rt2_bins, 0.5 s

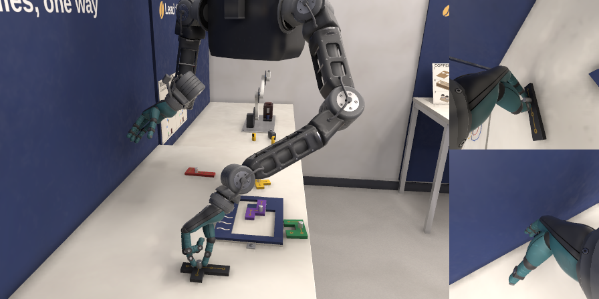R 438 -120 237, 74 8 -67, -11 -97 -24, 96, tips 15 -12 123, 21 106 124, 4 106 125, -13 107 122. L 586 257 27, 30 30 -90, -71 70 0, 3, tips 15 -34 125, 15 -60 126, 6 -44 74, -10 -40 66. Base. Camera 1133 775 589, -73 -59 -34, -62 78 -1

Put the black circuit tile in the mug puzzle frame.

0 128 128 128 128 128 128 0 128 128 128 128 128 128 128 128 128 128 128 128 128 128 134 128 128 128 255 129 124 126 129 131 126 128 128 125 128 128 126 128 128 128
